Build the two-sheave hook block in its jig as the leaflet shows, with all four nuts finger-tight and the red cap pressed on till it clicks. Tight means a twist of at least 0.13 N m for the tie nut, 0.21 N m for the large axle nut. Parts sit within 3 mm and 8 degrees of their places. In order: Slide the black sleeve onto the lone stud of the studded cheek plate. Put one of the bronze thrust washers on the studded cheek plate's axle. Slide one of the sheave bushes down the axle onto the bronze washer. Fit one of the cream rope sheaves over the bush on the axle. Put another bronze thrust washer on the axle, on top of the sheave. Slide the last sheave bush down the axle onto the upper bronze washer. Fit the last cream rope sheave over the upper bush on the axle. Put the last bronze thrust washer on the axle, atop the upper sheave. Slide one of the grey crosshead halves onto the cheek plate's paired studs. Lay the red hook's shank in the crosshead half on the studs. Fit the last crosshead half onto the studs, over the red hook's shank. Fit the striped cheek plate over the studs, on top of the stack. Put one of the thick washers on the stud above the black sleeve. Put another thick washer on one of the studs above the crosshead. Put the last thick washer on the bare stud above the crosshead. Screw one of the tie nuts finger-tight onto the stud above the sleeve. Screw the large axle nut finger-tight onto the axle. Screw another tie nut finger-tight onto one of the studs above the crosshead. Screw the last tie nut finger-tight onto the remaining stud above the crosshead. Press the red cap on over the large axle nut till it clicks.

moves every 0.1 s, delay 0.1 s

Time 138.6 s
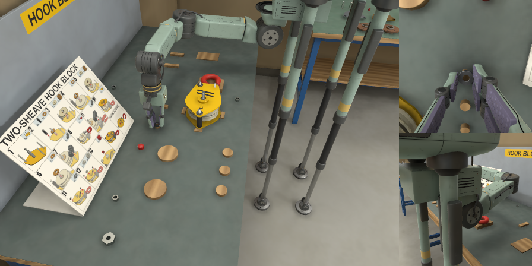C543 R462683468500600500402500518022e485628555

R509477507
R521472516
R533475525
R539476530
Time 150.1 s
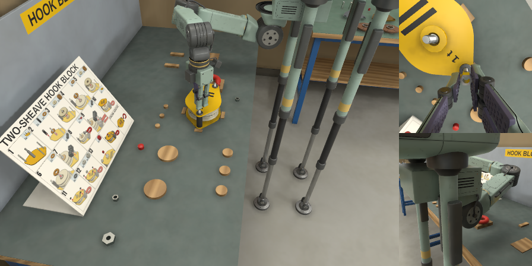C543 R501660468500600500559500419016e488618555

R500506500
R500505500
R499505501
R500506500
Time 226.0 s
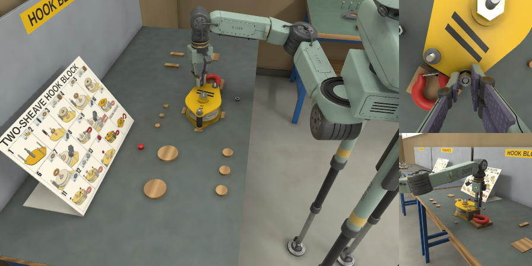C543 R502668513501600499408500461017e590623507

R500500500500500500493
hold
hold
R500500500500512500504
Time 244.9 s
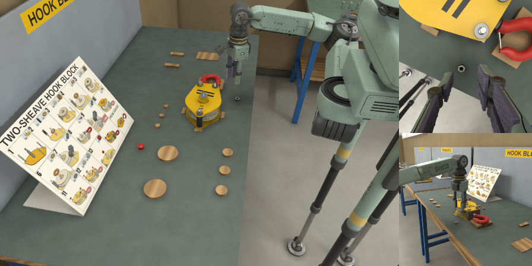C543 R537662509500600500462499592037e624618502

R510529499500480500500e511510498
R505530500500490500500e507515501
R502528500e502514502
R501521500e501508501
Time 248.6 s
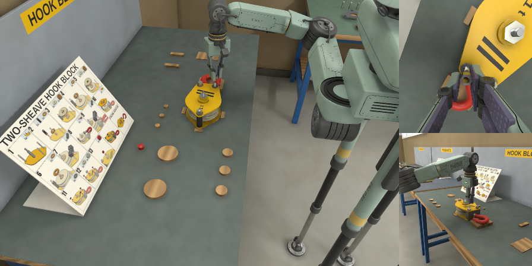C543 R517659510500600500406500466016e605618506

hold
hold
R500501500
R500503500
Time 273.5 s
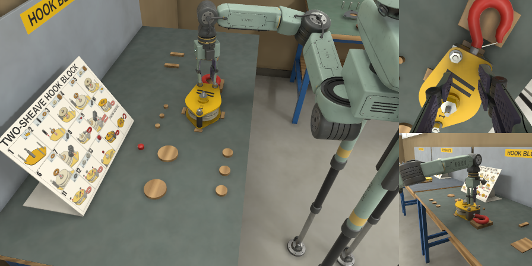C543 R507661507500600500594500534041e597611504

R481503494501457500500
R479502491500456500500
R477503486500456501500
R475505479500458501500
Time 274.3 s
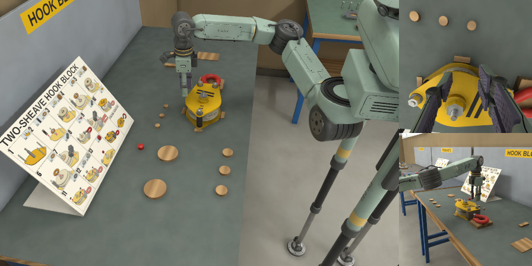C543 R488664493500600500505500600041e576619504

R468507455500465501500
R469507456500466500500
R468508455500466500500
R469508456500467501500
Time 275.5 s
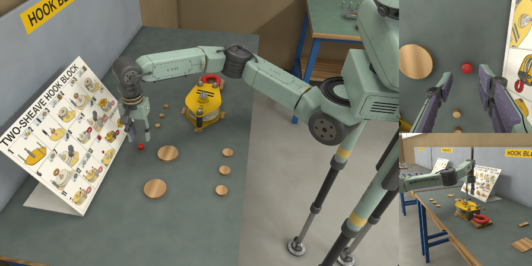C543 R450676440500600500402500520041e531626479

hold
hold
hold
R500507501
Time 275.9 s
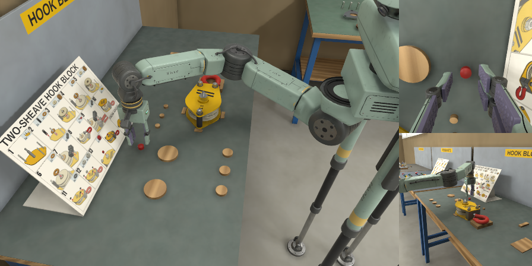C543 R450678440500600500402500518041e531628478

R500515501
R500519501e501512503
R500515501e500511502
R501509501
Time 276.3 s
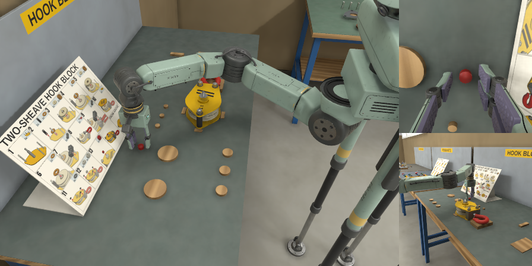C543 R450684440500600500402500518041e531631479

hold
R500500500
R500500500499500500467
hold
R500500500500500500500
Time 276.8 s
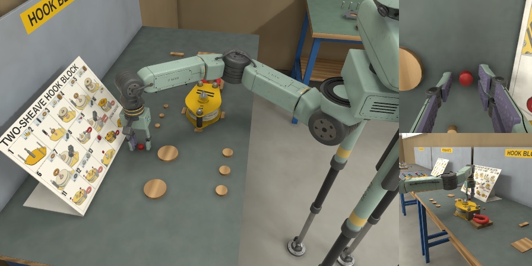C543 R450685440500600500402500519041e531632480

hold
hold
hold
hold
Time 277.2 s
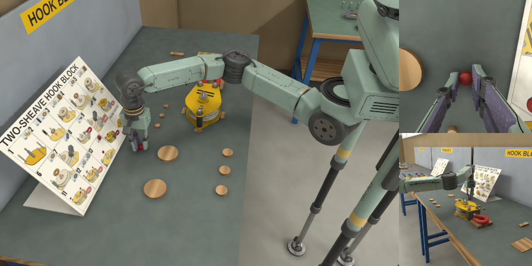C543 R450685440500600500402500519019e531632480

hold
hold
hold
R504488504
R509476509
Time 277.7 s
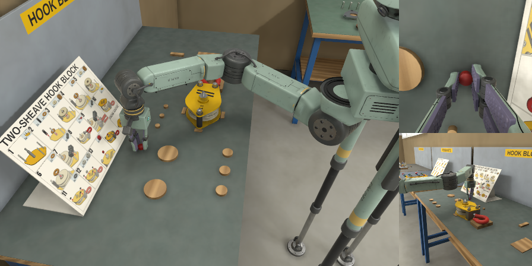C543 R450685440500600500402500518019e531632480

R522472519
R533475528
R539478534
R541478535
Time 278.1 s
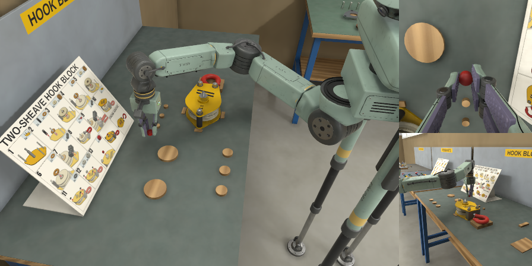C543 R460674450499600500402499519019e539627487

R541479535e544480524
R541479535e546478521
R540479534
R541479535
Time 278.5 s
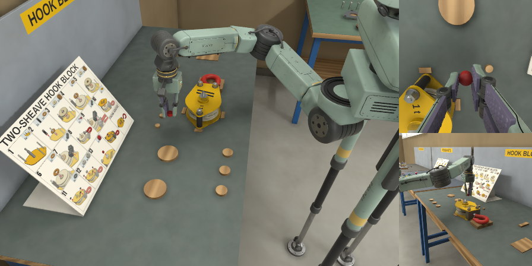C543 R478664464499600500402499518019e558620497

R540479534
R541479535e546485509
R541479535e547478504
R537481533e543485503
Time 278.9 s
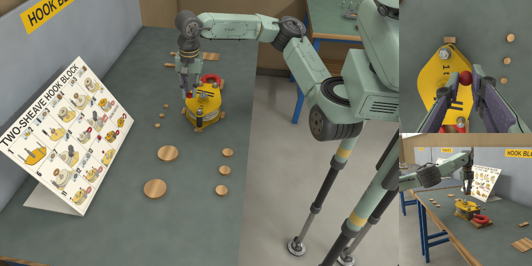C543 R495656479499600500402499519019e577616503

R527493524e530497503
R516506514
R506509506
R502504502
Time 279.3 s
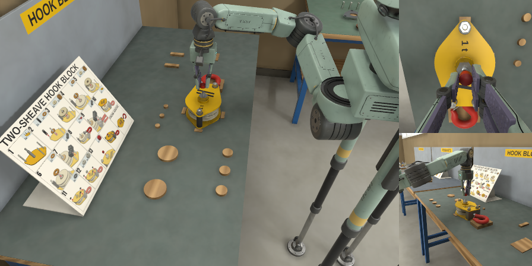C543 R505654487500600500402500518019e591613505

hold
hold
R500507500
R501513500
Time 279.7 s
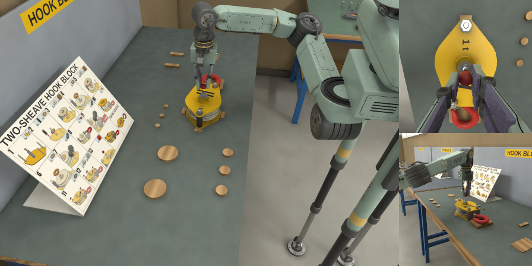C543 R505655488500600500402500518019e591614505

R501514500
R500511500
hold
R500502500
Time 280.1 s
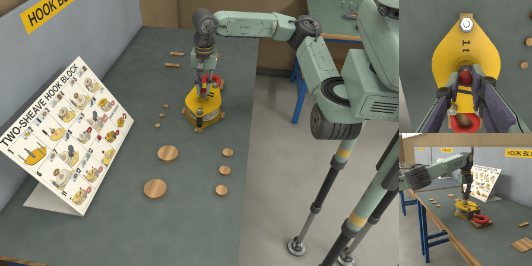C543 R505660488500600500402500519019e592616506

hold
hold
R500504500
R500508500
R500509500
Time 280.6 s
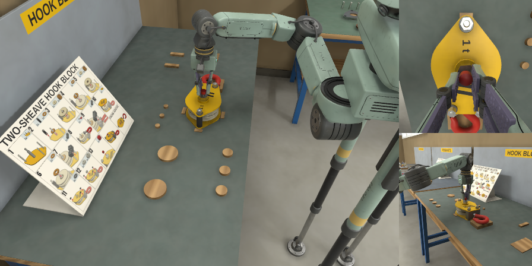C543 R505661488500600500402500518019e592617506

R500509500
hold
hold
R501506501
R501504501
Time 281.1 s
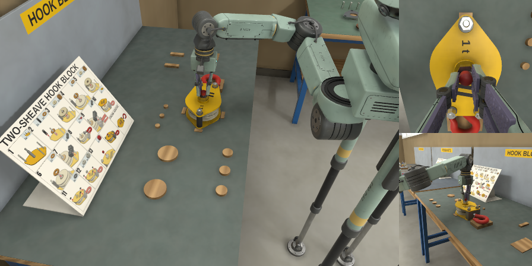C543 R505662488499600500402499519019e592617506

R501502501
R501501500
R501500500
hold
R501499501
hold
hold
R500500500500500500500
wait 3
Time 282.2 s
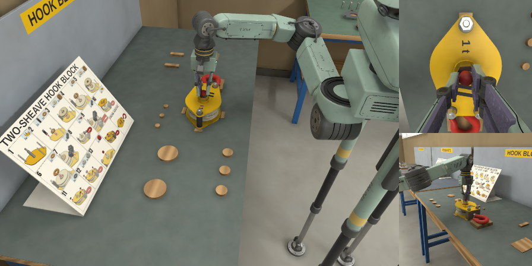C543 R505662488499600500402500518019e592617506

R500500500500500500514
hold
hold
hold
hold
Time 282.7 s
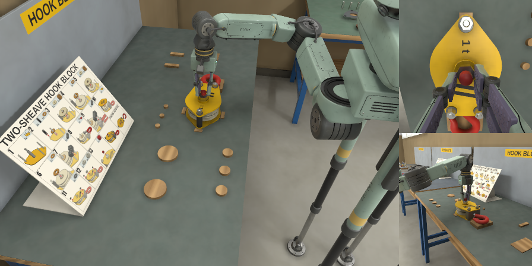C543 R505662488499600500402500518031e592617506

hold
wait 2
R501489500
R502478500
R505469499
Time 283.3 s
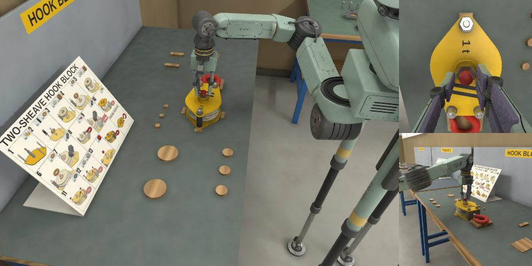C543 R505660488500600500402500518033e592617506

R510466499500500499527
R517469497
R523473496
R521480496
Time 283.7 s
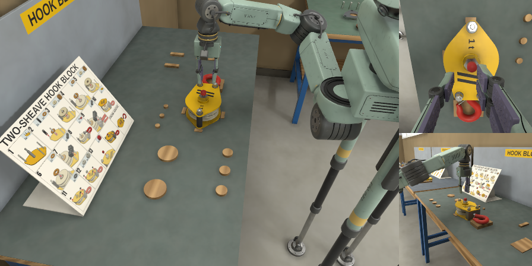C543 R509647487500600500402500518038e595610504

R516485497
R508493498
hold
hold
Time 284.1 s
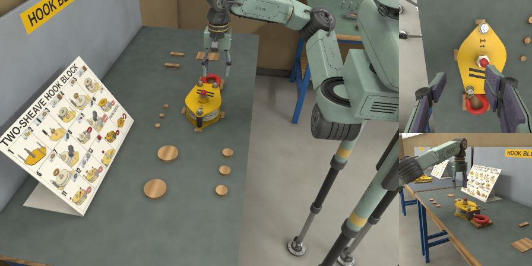C543 R516640486500600500402500518060e600608503

hold
hold
hold
hold
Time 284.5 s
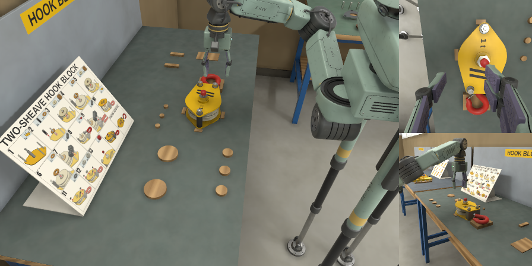C543 R516640486500600500402500518060e600608503

hold
hold
hold
hold
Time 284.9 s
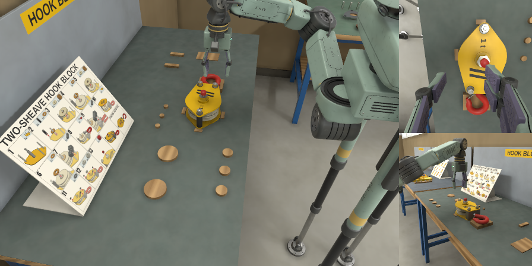C543 R516640486500600499402500518060e600608503

hold
hold
hold
hold
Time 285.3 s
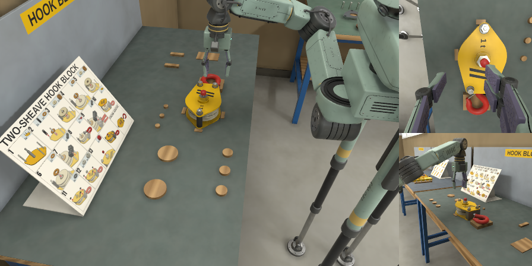C543 R516640486500600499402500518060e600608503

done
